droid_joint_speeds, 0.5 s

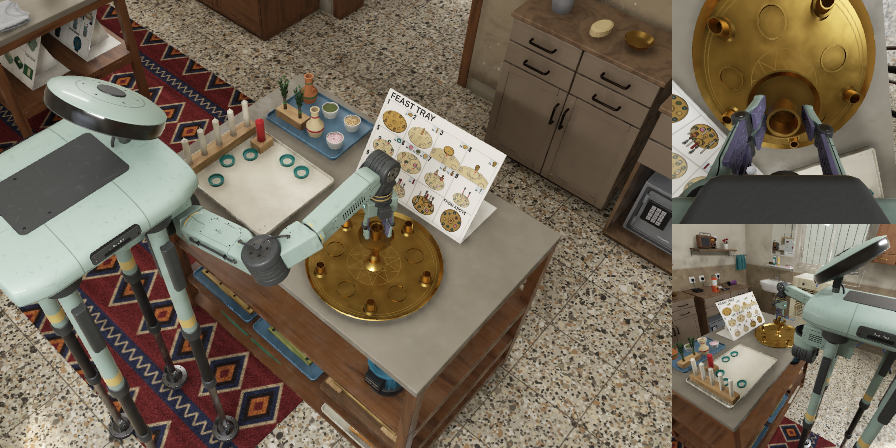R joints 94 103 -79 89 -76 101 -65, 590 -395 958, 0 0 -100, -89 46 0, 46. Torso joints 617. Base. Camera -315 -1086 2377, 46 43 -78, 69 -73 1

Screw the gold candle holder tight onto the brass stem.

[0.00, 0.00, 0.00, 0.00, 0.00, 0.00, -0.01, 0.79, 0.000, 0.000, 0.000, 0.000]
